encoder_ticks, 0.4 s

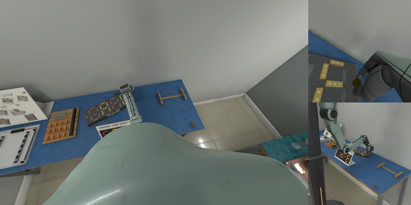R joints -6 19 84 -11 -67 18, 713 52 51, 1 0 -100, 98 -18 1, 9, tips 17 37 150, 22 77 151, 9 54 84, -14 51 74. Torso joints 698. Base. Camera 96 -18 863, 50 -14 -86, -26 -96 0
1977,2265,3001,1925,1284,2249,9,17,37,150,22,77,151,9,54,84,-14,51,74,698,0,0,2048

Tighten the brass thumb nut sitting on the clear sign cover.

1976,2266,3001,1925,1283,2250,17,17,32,150,23,82,151,9,54,84,-14,51,73,698,0,0,2048
